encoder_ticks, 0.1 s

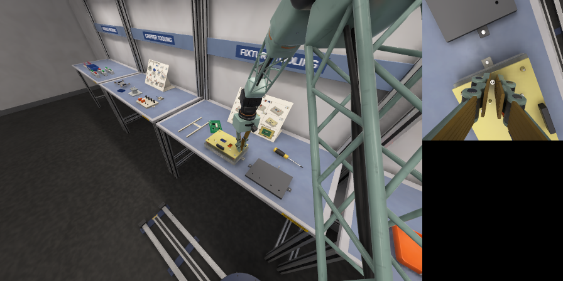R joints -28 40 106 0 34 165, 698 349 947, 0 0 -100, -69 73 0, 11. Torso joints 155. Camera 55 246 1590, 66 32 -68, 43 -90 0
1733,2507,3250,2045,2439,3920,11,155

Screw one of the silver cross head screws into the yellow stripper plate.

1733,2506,3249,2046,2440,3966,24,155
